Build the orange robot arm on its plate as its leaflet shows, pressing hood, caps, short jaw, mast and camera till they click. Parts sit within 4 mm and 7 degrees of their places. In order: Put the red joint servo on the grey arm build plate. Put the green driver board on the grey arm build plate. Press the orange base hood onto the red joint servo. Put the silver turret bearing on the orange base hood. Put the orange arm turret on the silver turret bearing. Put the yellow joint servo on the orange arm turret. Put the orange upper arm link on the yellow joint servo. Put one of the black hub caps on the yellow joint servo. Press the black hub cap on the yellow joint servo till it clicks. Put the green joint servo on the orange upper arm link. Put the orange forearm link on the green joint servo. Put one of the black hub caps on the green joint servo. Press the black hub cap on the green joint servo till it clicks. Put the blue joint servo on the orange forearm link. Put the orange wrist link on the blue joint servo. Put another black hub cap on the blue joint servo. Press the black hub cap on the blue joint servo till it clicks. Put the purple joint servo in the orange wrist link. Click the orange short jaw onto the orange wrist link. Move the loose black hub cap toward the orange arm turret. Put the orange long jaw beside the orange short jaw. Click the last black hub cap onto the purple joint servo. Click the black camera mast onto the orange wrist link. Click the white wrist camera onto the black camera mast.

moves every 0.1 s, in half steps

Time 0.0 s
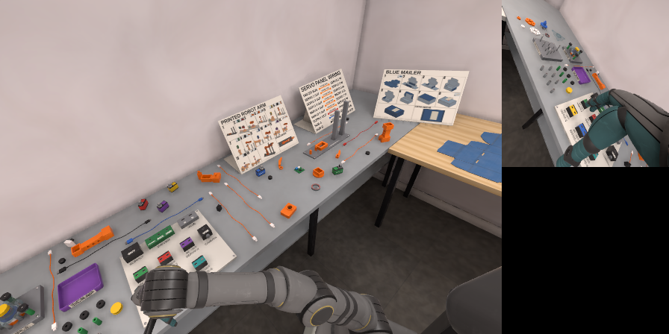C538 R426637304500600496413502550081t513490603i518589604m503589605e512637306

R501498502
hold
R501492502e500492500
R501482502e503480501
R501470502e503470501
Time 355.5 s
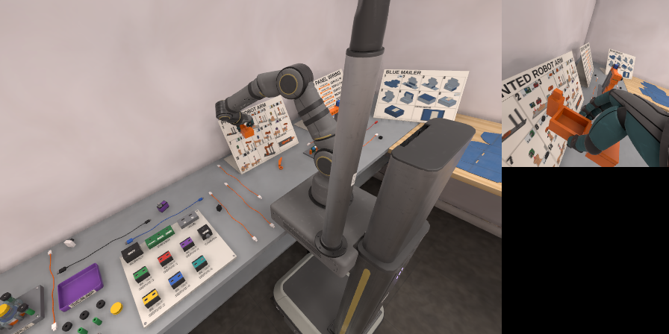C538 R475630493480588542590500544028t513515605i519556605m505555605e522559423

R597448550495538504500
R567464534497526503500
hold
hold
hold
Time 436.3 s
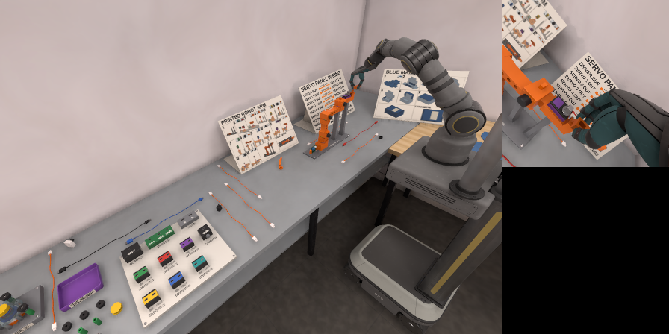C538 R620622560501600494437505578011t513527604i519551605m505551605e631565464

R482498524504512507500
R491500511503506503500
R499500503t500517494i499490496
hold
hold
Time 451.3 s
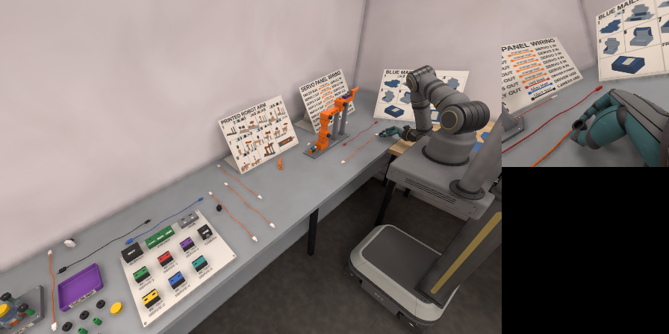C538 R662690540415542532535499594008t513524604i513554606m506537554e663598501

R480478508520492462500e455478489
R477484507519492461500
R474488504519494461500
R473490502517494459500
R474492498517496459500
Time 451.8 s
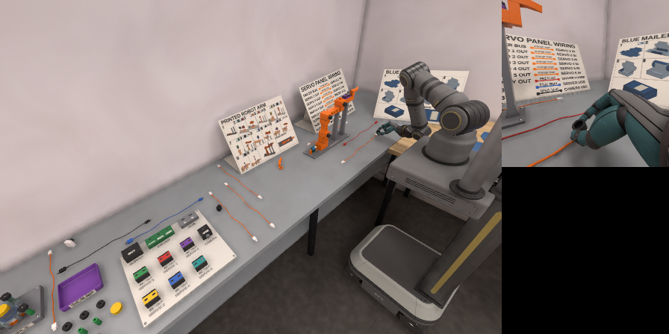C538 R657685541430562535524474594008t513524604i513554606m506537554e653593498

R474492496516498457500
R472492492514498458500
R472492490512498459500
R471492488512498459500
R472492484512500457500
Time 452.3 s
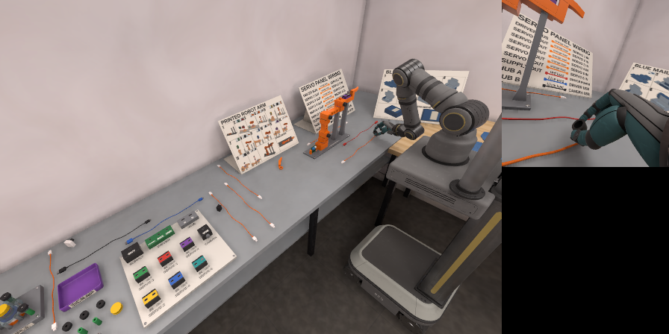C538 R652684540453578542511458590008t513524604i513554606m506537554e643588492

R471492482512500457500e443480459
R470492478510500457500
R471494475509500455500
R471492475509500455500
R473494473509502455500
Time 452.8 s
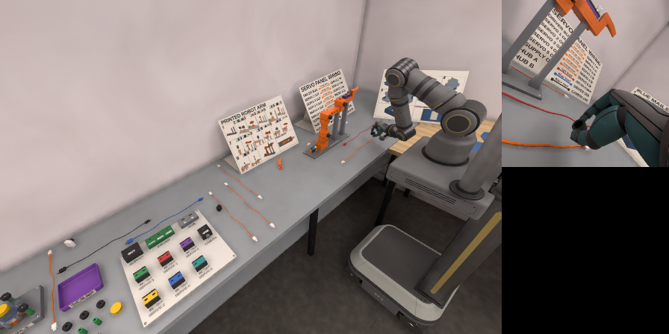C538 R647682535479585548496451587008t513524604i513554606m506537554e631584483

R472494471507502456500
R473494468507502456500
R473494467505500456500
R474492464505500456500
R476494462505500456500
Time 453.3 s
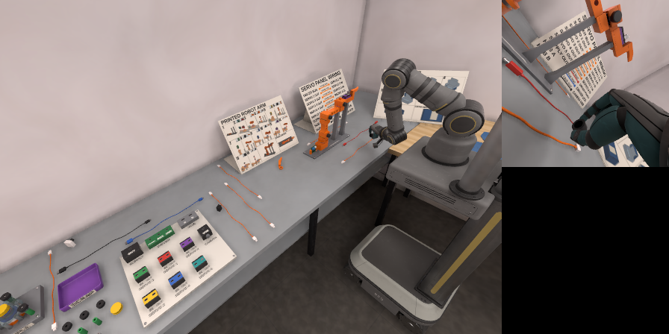C538 R641680528512584553478450584008t513524604i513554606m506537554e622581471

R475494460503500455500
R475496460503500455500
R475498460503500455500
R475500460503500455500
R475502460503500455500
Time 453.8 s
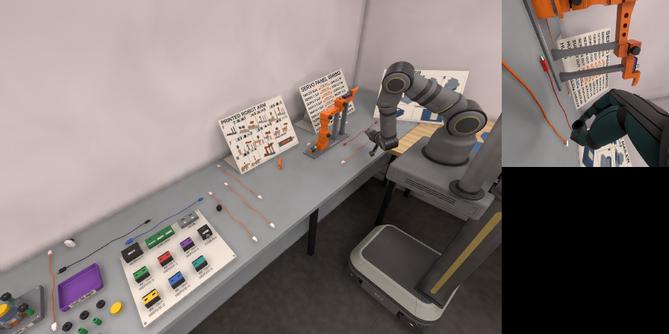C538 R637679519537575555463458583008t513524604i513554606m506537554e616580459

R477504459501500456500
R479504460500500454500
R478506463500500454500
R476510463500498454500
R477518467499498456500
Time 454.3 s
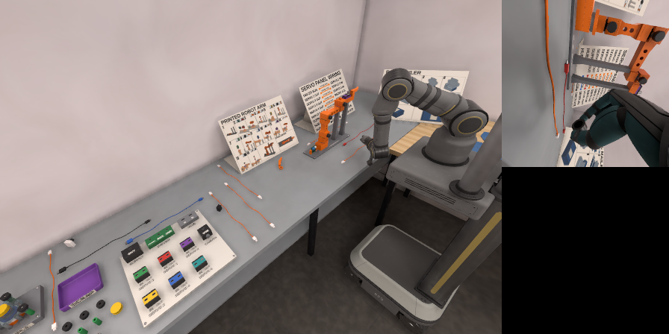C538 R631680509562555556449474582008t513524604i513554606m506537554e611583452

R478526469499498456500
R480536475497496457500
R485544479497496457500
R490548488497496463500
R494544495498498473500
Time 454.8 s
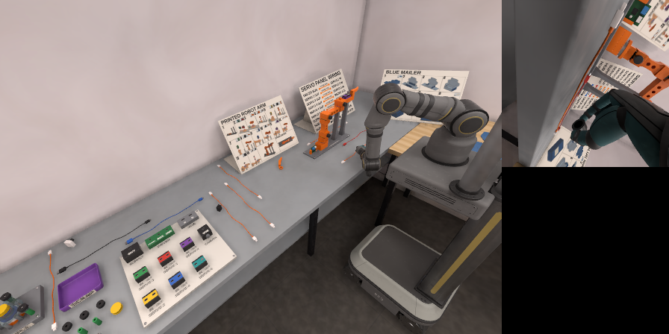C538 R627687504576532557441494581008t513524604i513554606m506537554e606594449

R498528501498500486500
R501514502498500494500
hold
hold
hold
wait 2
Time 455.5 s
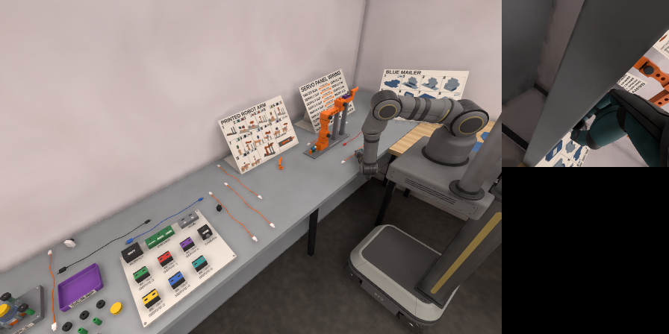C538 R627691504577528557441499581008t513524604i513554606m506537554e605599449

hold
R501498502
hold
hold
Rt499507499m500501500
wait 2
R503502501t501508498
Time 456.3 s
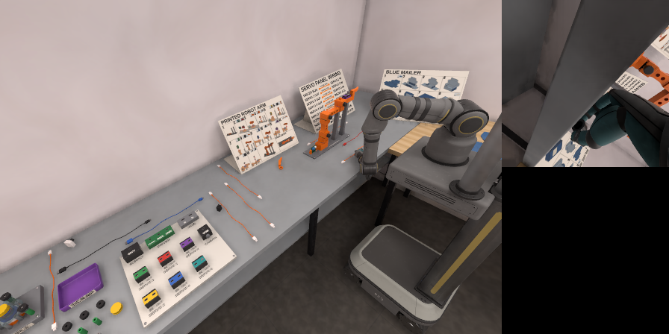C538 R627691504577528557441499581009t511524605i513554605m506538554e605599449

R503504501
R503506501
R500506500
R500506500
R499506503
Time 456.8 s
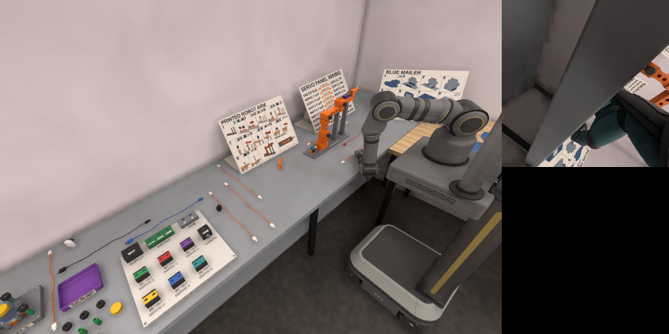C538 R627692504577528557441499581009t512524605i513554606m506538554e605600449

hold
R501502502
hold
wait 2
Rt501506499i501494499
Rt500502500i500498500
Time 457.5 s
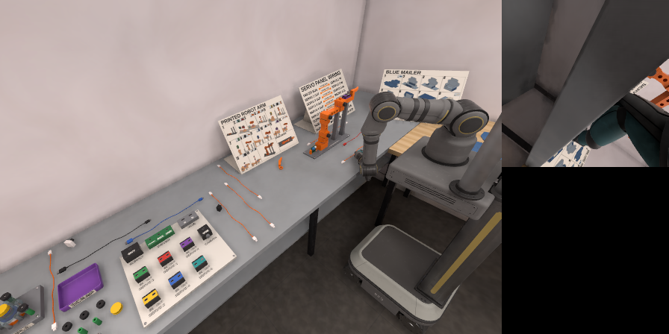C538 R627692504577528557441499581009t512524605i513554606m506538554e605601449

Rt500499500i500501500
Rt500499500
Rt500498500i500502500
Rt500498500i500502500
Rt500495500i500505500m500500501
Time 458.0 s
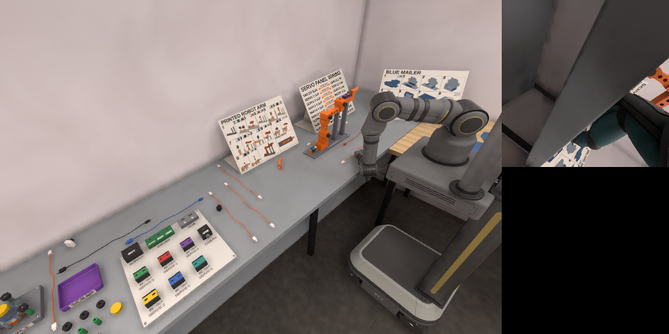C538 R627692504577528557441499581012t512522605i513556606m506538554e605601449

Rt501492499i500508499m500498503
Rt501494499m500500505
Ri500504500m500500505
Ri500501500m500500505
hold
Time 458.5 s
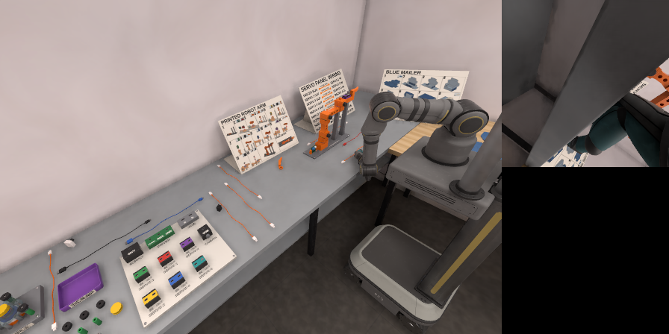C538 R627692504577528557441499581023t513515604i513564605m506537560e605601449

R501498502
R501484502
R503470501
R503460501
R503460501
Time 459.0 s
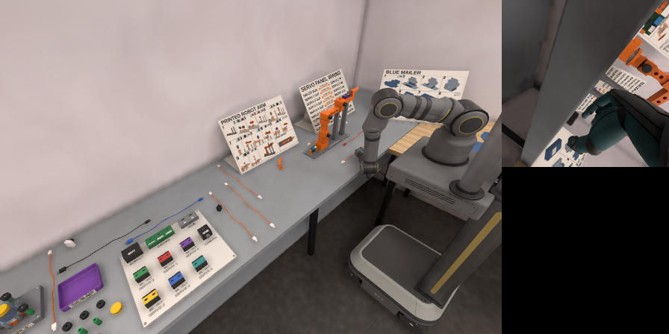C538 R627688504577528557441499581022t513515604i513564605m506536562e606596449

R503472501
hold
hold
hold
hold
Rt500497501i500504501m499500504
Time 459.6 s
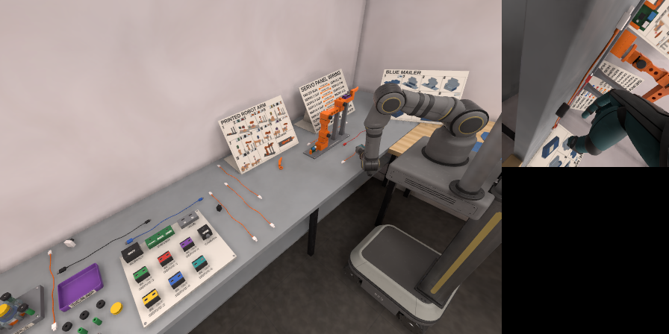C538 R627685504577528557441499581022t513515604i513564605m505536562e607593449

Rt500490502i502512502m499502518
Rt500481501i504517501m499519536
Rt500479499i504518499m499546538
Rt500484497i505514497m501546524
Ri504509498m501535508
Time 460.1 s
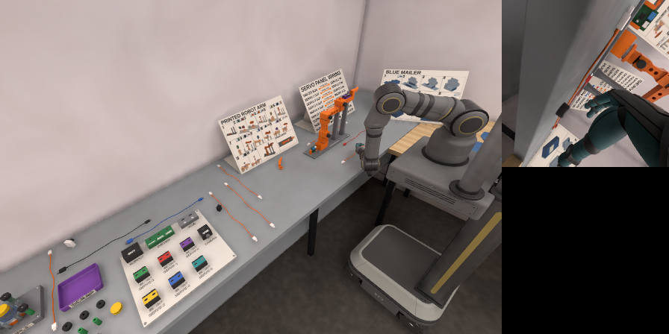C538 R627685504577528557441499581078t512492604i518586605m504578606e607593449

Rm501517500
hold
hold
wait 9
R496494501t500502501i500498501
R471472501489498505500t500511501i500491501m500494500
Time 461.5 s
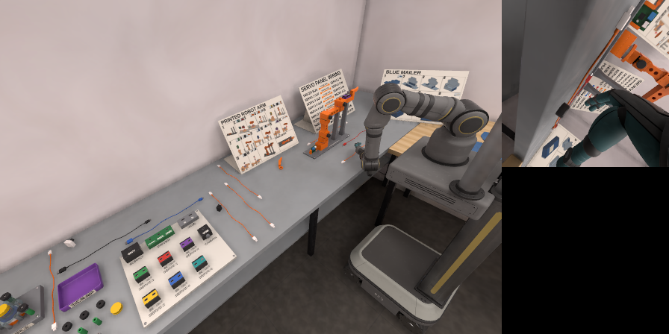C538 R627685504577528557441499581081t512490603i520589604m505589605e607593449

R444448501480494510500t500517501i500486501m500489500
R418440505471492515500i500488500m500488500
R409448509470490518500t500511500i500489500m500488500
R402458509469490520500t500511500i500489500m500488500
R399462504469488522500t500506500i500489500m500488500
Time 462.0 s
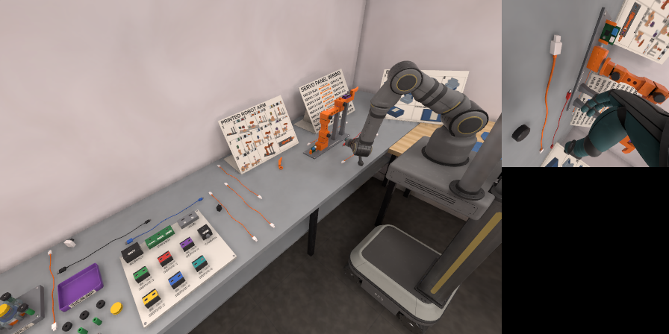C538 R612675504571544555437507577053t512508604i520572605m505575605e616574450

R400460495472488523500t500505500i500496500m500495500
R400460489472486523500t500503500i500497500m500495500
R402460482472486523500t500502500m500499500
R405462477472486523500t501505499i500496499m500496499
R406458475474486525500t501500500i500499500m500499500
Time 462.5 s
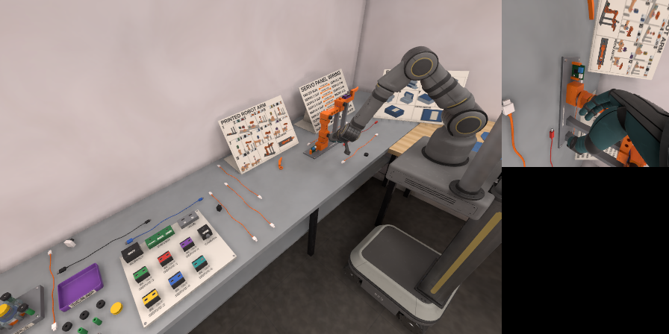C538 R589668502556568548428511568037t512514604i520564605m505565605e625565451

R413458475476486524500t500504500i500498500m500497500
R440468483484490515500t500499500i500501500m500499500
R473484494492494507500
hold
R501500502
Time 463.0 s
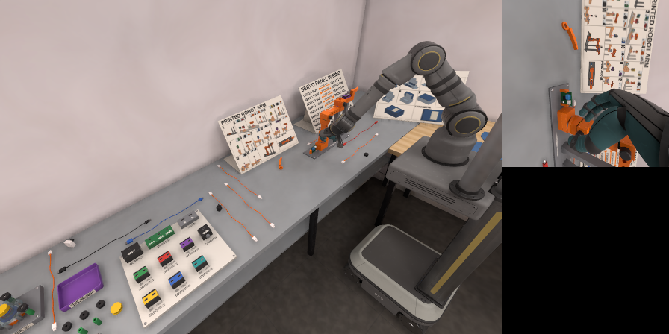C538 R574662498543580542421511561035t513516604i520563605m505563605e628562451

hold
hold
R503500501
B504500500
B516500500
B531499500
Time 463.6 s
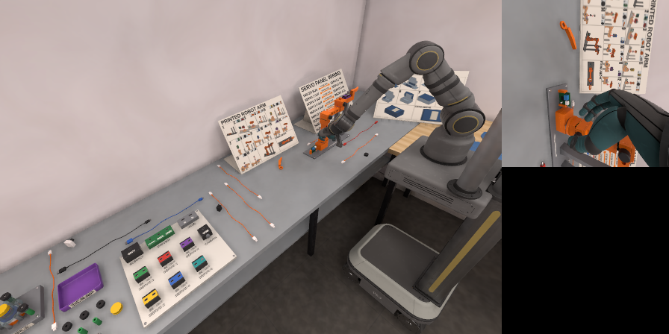C538 R572661500543580542421510561035t513515604i520563605m505563605e626562453

R496504508498500501500 B538499500
B533499500
B519500500
hold
hold
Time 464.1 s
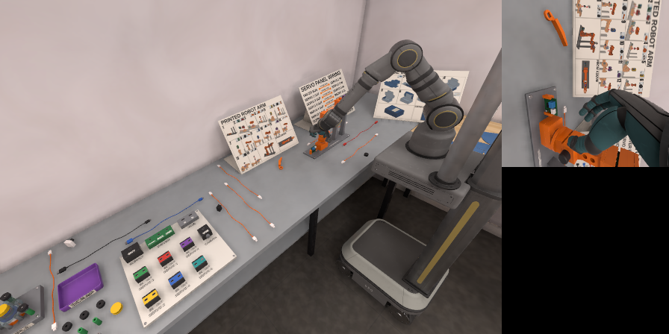C538 R565662510543580542421511561035t513515604i520563605m505563605e619562464

hold
hold
R470510499489496505500
R439522494479492513500
R414534493470490518500
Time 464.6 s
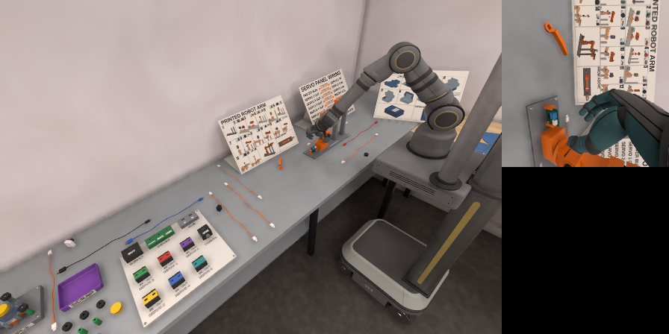C538 R558665509538585537419512557035t513515604i520563605m505563605e618564465

R411542496469488520500
R409540497469486520500
R409536497469486522500
R403524497470486524500
R400518495470488524500
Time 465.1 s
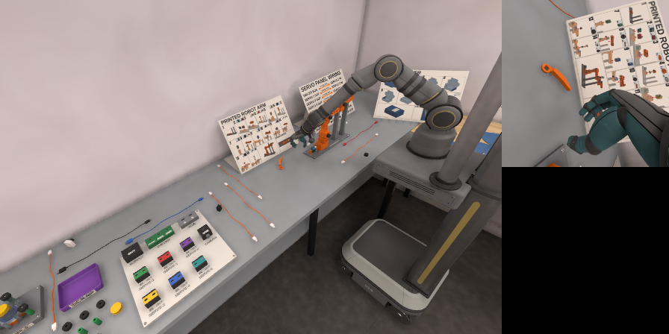C538 R536673507521596518412511546035t513515604i520563605m505563605e612574474

R396512495470488524500
R397514492472488523500
R408516493475488522500
R422518493481490519500
R446520496486492515500
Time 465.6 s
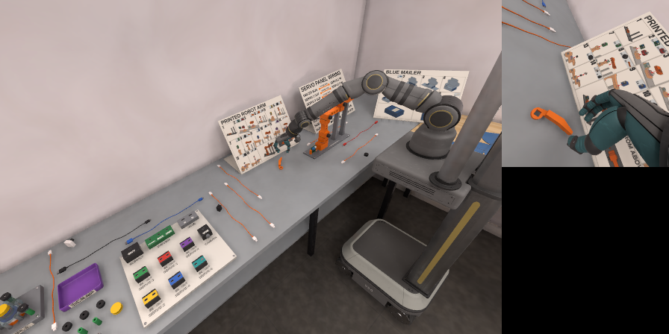C538 R515677504506600500407505537035t513515604i520563605m505563605e608591484

R468522497489494512500
R485516500492496509500
hold
hold
hold
